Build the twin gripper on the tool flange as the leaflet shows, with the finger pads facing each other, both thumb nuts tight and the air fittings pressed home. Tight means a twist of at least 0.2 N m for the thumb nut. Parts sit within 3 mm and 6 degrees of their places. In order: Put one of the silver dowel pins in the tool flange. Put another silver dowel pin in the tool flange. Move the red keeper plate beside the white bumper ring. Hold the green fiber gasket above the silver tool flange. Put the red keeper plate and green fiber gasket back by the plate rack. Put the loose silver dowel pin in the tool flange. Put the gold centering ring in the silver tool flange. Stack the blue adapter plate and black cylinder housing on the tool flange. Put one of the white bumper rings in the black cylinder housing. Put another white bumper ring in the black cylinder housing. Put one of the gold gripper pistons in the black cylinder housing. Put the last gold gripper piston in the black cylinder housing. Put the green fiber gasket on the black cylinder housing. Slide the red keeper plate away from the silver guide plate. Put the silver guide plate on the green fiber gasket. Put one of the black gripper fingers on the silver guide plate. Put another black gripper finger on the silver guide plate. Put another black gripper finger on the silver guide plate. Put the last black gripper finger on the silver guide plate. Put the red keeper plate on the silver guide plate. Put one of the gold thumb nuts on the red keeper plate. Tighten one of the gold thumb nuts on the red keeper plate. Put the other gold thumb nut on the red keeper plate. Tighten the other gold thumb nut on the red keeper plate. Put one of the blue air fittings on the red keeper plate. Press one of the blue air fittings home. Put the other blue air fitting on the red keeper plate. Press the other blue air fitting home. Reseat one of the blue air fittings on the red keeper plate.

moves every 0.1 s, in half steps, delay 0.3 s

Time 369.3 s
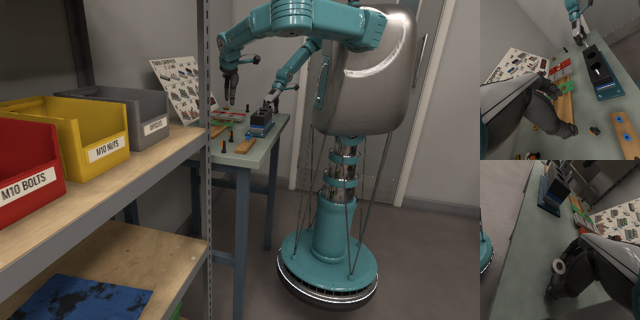C522 R543588631500600500425500433017t517522606i518566607m506543574e605496684 L496549528500600500514500401070t515496624i521411625m504411625e532483445

R499482498m500500497
R500482500m500500497
R500486500
R500494500m500500497
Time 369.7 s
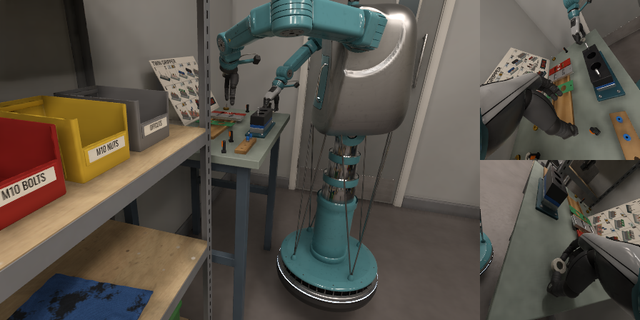C522 R543585631500600500425500433014t517525606i517566607m506543570e607495684 L496549528500600500514500401070t515496624i521411625m504411625e532483445

R500498500
hold
Rm500501498
R496496502
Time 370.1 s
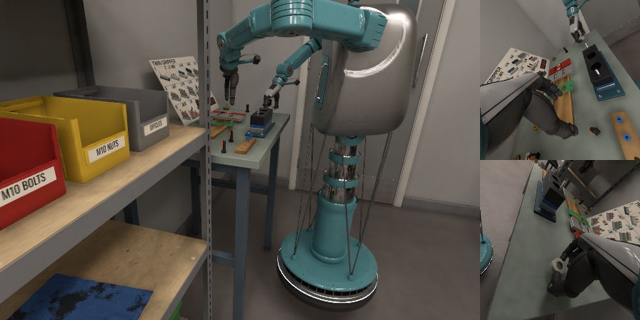C522 R543582631500600500425500433014t517525606i518566608m506543567e609495684 L496549528500600500514500401070t515496624i521411625m504411625e532483445

R492490506
R485482505
R477474502
R471470499
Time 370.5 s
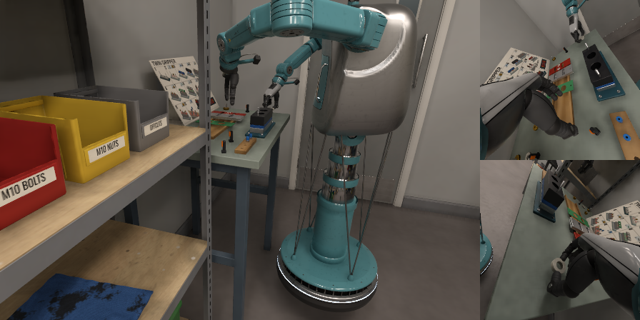C522 R543581631500600500425500433015t517525606i518566608m506544564e609495684 L496549528500600500514500401070t515496624i521411625m504411625e532483445

R470472492
R469472486500504500500
R472474483500512500500
R472474478500518500500
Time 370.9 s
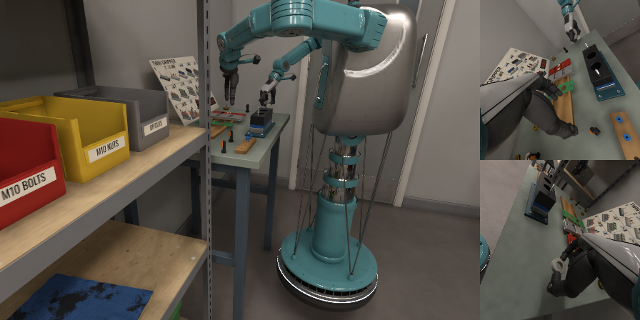C522 R538575632500600500425500434015t517525606i518566608m506544564e608494684 L496549528500600500514500401070t515496624i521411625m504411625e532483445

R473476475500520500500
R474478473500522500500
R477480471500522500500
R478482468500524500500
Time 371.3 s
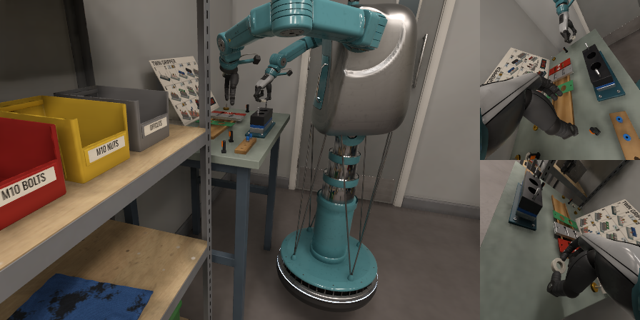C522 R531570628500600500419500441015t517525606i518566608m506544564e603493684 L496549528500600500514500401070t515496624i521411625m504411625e532483445

R479484466501524502500
R481484465501522502500
R483484464500522500500
R484486461498524501500
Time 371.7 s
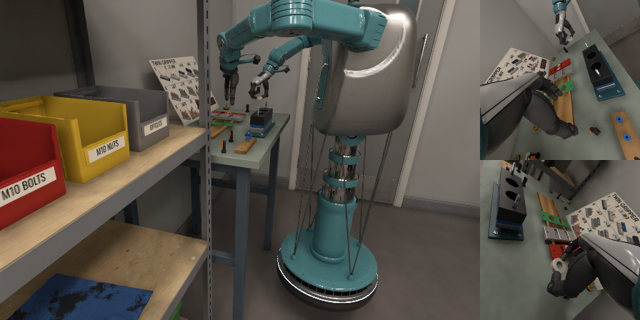C522 R526566621500600500410500456015t517525606i518566608m506544564e595493683 L496549528500600500514500401070t515496624i521411625m504411625e532483445

R485486460498524501500
R489486459500522500500
R491488458500522500500
R493490459500524500500
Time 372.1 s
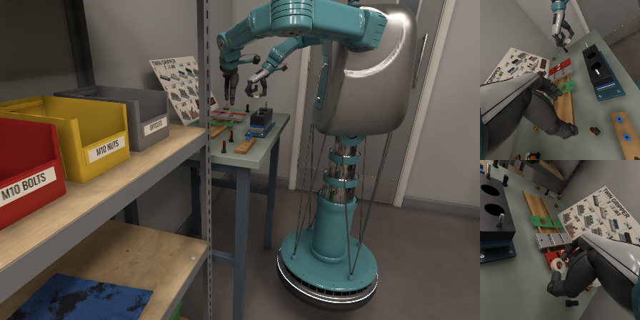C522 R522562612500600499403499474015t517525606i518566608m506544564e583494679 L496549528500600500514500401070t515496624i521411625m504411625e532483445

R493490459500522500500
R495490458500522500500
R497494457502522499500
R499494456502522499500
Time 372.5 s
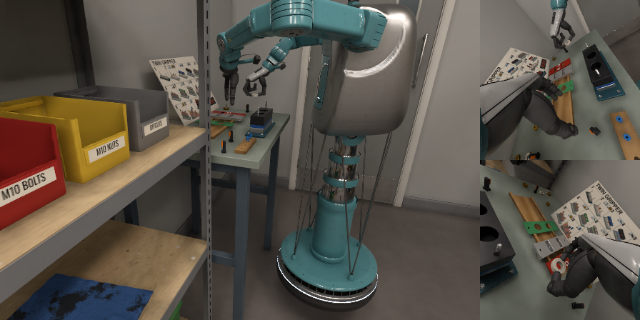C522 R521560604499600500401499489015t517525606i518566608m506544564e573496675 L496549528500600500514500401070t515496624i521411625m504411625e532483445

R500496458500524500500
R502498457500524500500e445508446
R506498457500522500500
R508498456500522500500
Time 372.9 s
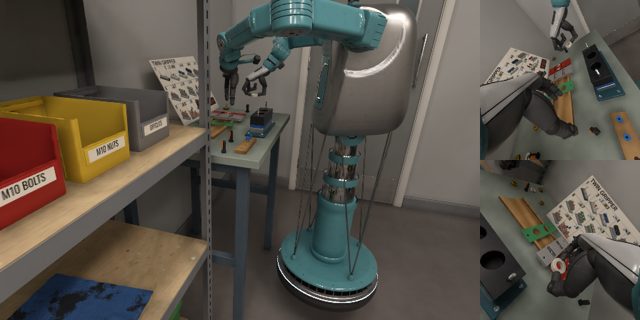C522 R520558593500600500400500509015t517525606i518566608m506544564e557499663 L496549528500600500514500401070t515496624i521411625m504411625e532483445

R511502457500522500500
R511504457502516499500
R513506458
R517508461
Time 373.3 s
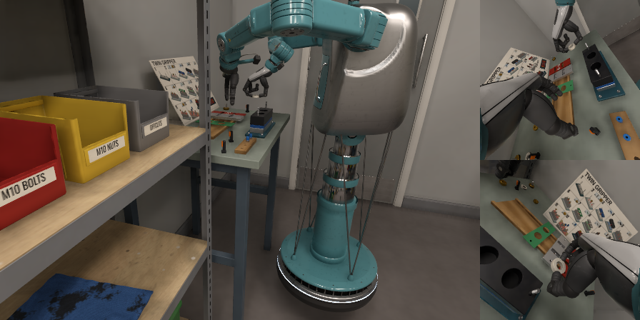C522 R521558585500600500403500524015t517525606i518566608m506544564e550501654 L496549528500600500514500401070t515496624i521411625m504411625e532483445

R518512463
R519516466e484506461
R523522469e481496460
R522522476e484496468
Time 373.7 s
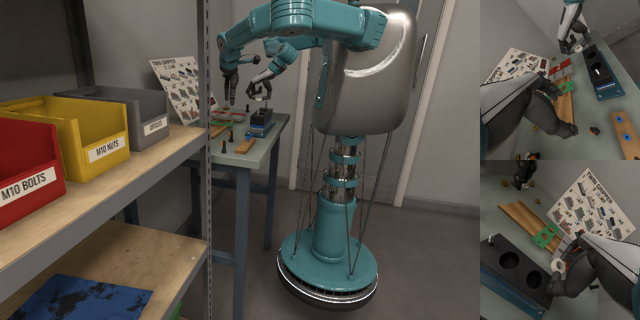C522 R525559576500600500404500528015t517525606i518566608m506544564e543505643 L496549528500600500514500401070t515496624i521411625m504411625e532483445

R515520486
R508514494498500501500
hold
R502502499
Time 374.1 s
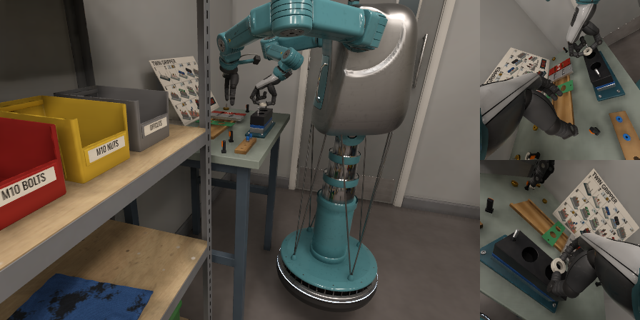C522 R529564570500600501404500528015t517525606i518566608m506544564e540506634 L496549528500600500514500401070t515496624i521411625m504411625e532483445

hold
hold
R500504504498500501500
R500508509496500500500
R500510509
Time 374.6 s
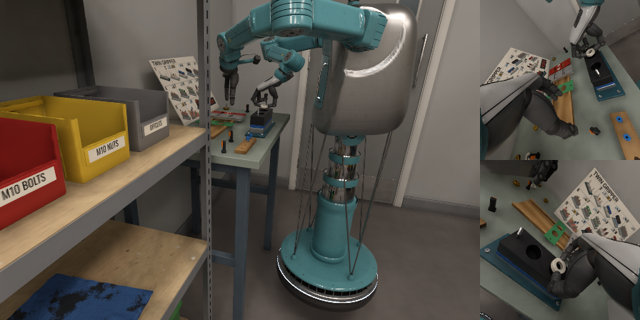C522 R530565570500600500404500528015t517525606i518566608m506544564e540507633 L496549528500600500514500401070t515496624i521411625m504411625e532483445

R501510506
R499510503
R500508500
R500506500
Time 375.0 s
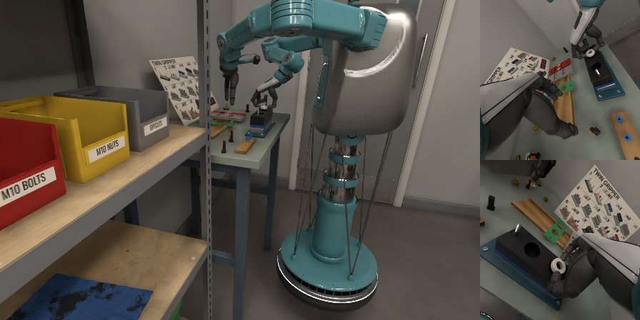C522 R530567571500600498404500528015t517525606i518566608m506544564e541508636 L496549528500600500514500401070t515496624i521411625m504411625e532483445

hold
hold
hold
R500502500
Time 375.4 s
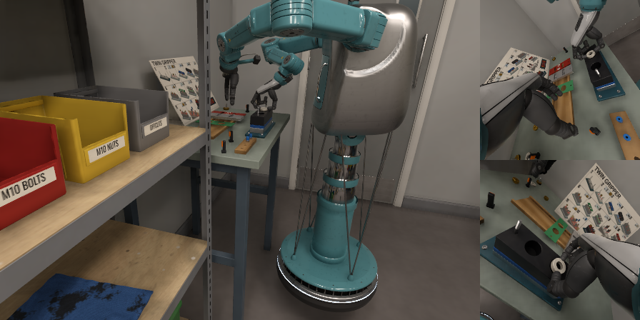C522 R530568571500600498404500528015t517525606i518566608m506544564e541509636 L496549528500600500514500401070t515496624i521411625m504411625e532483445

R500504500
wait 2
R500504500
hold
R502502499500500500500
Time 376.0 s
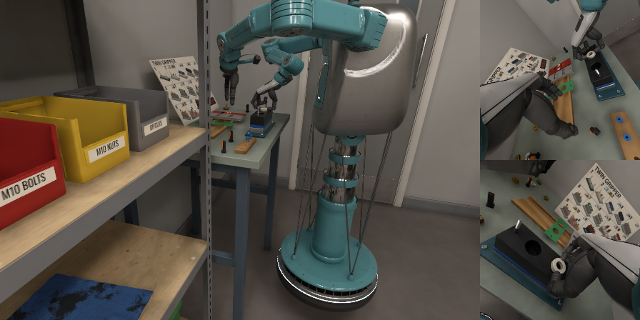C522 R530569571500600498404500528015t517525606i518566607m506544564e541509636 L496549528500600500514500401070t515496624i521411625m504411625e532483445

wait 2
Ri500498499
Rt500501500i500499500
Rt500499500i500501500
Rt500498500i500501500
Rt500497500i500502500
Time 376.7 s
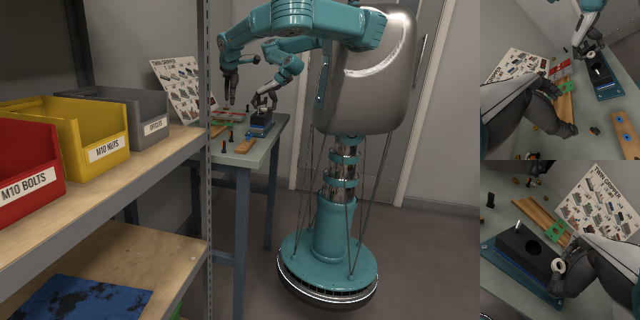C522 R530569571499600498404500528015t517525606i518566607m506544564e541509636 L496549528500600500514500401070t515496624i521411625m504411625e532483445

Rt500497500i500503500
Rt499494501i499508500m500500502
Rt497493501i498509501m500499505
Rt499493501i498509501m500499507
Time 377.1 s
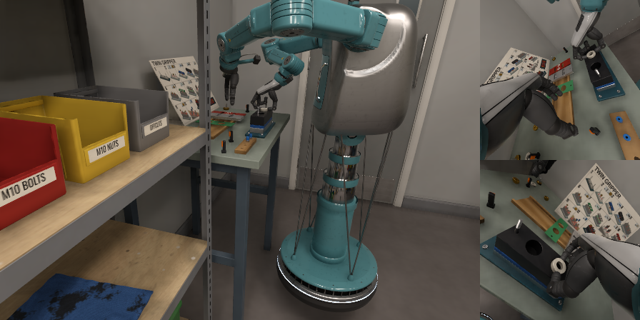C522 R530569571499600498404500528017t517524606i518567607m506544564e541509636 L496549528500600500514500401070t515496624i521411625m504411625e532483445

Rt499494500i498506501m500500506
Rm500500505
Rt501499500i500501500m500500504
Rt501501500i500498499m500500502
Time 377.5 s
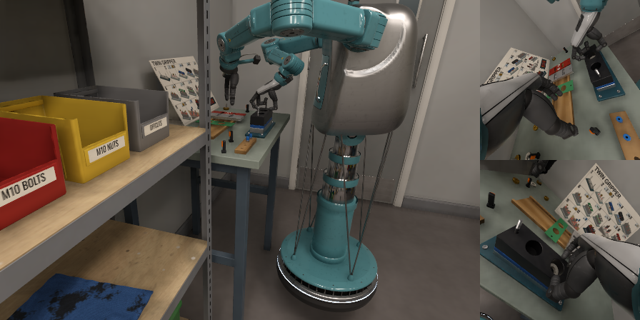C522 R530569571499600498404500528026t515518607i516575607m506543569e541509636 L496549528500600500514500401070t515496624i521411625m504411625e532483445

Rt501504500i501495499m500500498
R500504500m500500497
R498502501t501504499i501496499m500500497 L502500499
R498488501i501496499m500500497 L514498493500496500500
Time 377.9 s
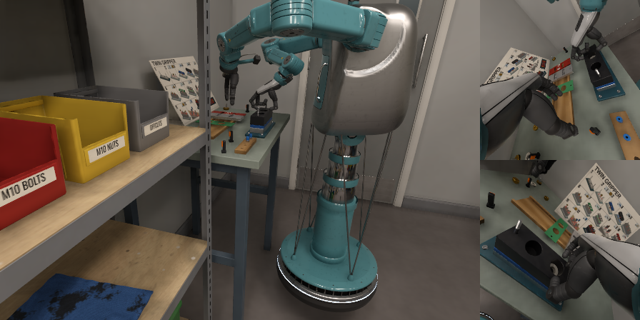C522 R530569571500600498404500528029t515517607i516578607m506543574e541509636 L496549528500600500514500401070t515496624i521411625m504411625e532483445

R496472500m500500497e496478500 L528498484500492500500
R483456497t500497500i499502501m500500504 L542496473501488502500
R467450496t500497501 L553496463500484500500
R453458494500496500500 L553496454502482499500
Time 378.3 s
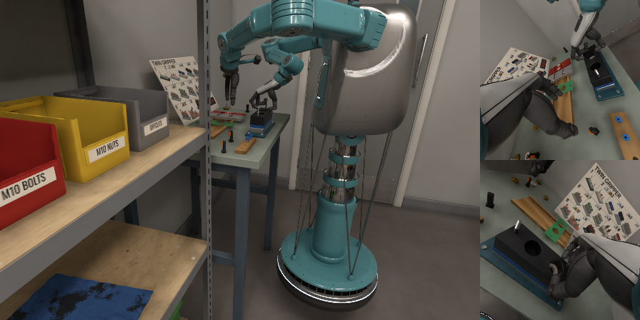C522 R530568571500600498404500528023t516521606i517574606m506543571e541509636 L497549528500600500515500401070t515496624i521411625m504411625e533483444

R442470490500488500500 L549498450502484499500
R436482486500482500500 L546498447499484498500
R432488484501478502500e497474504 L542498444499484498500
R434494483501476502500 L538500440499484498500
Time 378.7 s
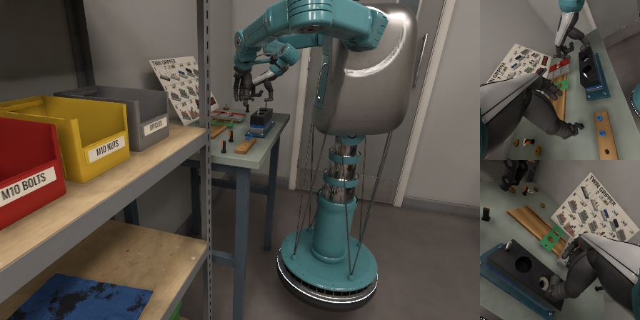C522 R522558570500600498403500526026t516519606i516576607m506543574e540501637 L509548519499600501528501404070t515496624i521411625m504411625e546482431

R434498483501474502500 L534502437499482498500
R433502481500474500500 L531500436500482500500
R433504481500474500500 L529502435498484501500
R434506478501474502500e493494486 L524502435497484499500
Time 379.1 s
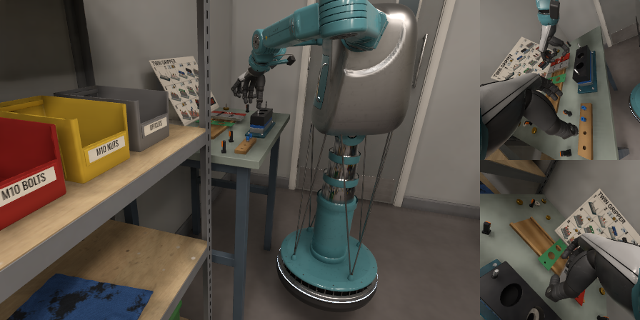C522 R509556567500600499401500512026t516519607i516576607m506543574e539497638 L517547508500600501538501407070t515496624i521411625m504411625e557485422

R436508478499474503500 L523502433499484498500
R436510478499476503500 L522502434500484500500
R437510475500476500500 L521504432500482500500e590534497
R437510475500474500500 L518502431499482498500
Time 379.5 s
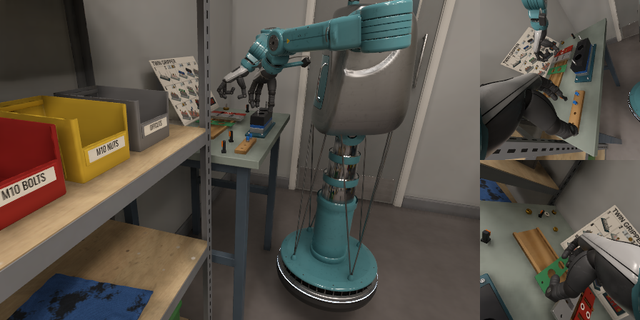C522 R493556562500600499401500490026t516519607i516576607m506543574e538496634 L524548492500600500551500414070t515496624i521411625m504411625e582493414

R436512473501474502500e490504460 L516502432499484498500e579532508
R437512475501476502500 L514502433499484498500
R441512475500476500500 L513504434500484500500
R452512479498480501500 L509504445500486500500
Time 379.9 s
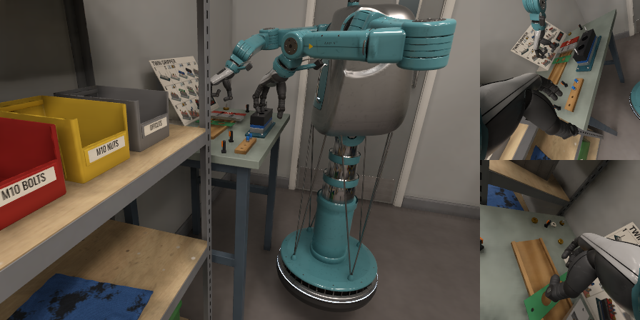C522 R480558557500600500404500473026t516519607i516576607m506543574e536497629 L528548479500600501561501421070t515496624i521411625m504411625e597498414

R464510486499486503500 L505502460497490499500
R481506493501492502500 L504502480
L501500493500498500500
hold
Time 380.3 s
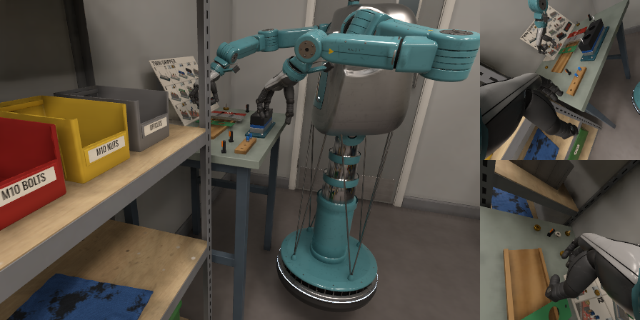C522 R468561552500600500410500457026t516519607i516576607m506543574e534499619 L531549465500600501570501428070t515496624i521411625m504411625e611502417

hold
hold
R500500500
L498502501
